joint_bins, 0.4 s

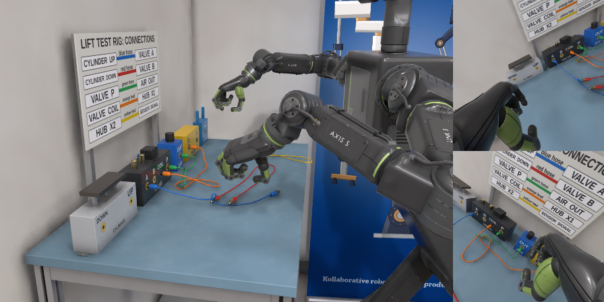R joints 125 92 -118 124 -104 53 -140, 437 -345 203, 14 21 -97, 99 0 14, 11, tips 18 29 106, 17 66 108, 6 43 74, -10 40 66, -21 39 60. L joints 24 70 -17 135 65 -67 44, 402 222 167, 4 -28 -96, -97 20 -10, 26, tips 16 -16 108, 17 -71 107, 6 -44 75, -10 -40 66, -21 -39 60. Torso joints 449. Base. Camera 427 1065 487, 1 -96 -29, -100 -1 0

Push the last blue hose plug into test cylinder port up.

128 128 128 128 128 128 128 30 128 128 128 128 128 128 128 128 128 128 128 128 128 128 128 150 76 85 136 102 105 131 34 128 124 128 129 133 126 128 128 126 127 128 126 128 128 128 128 128 128 128
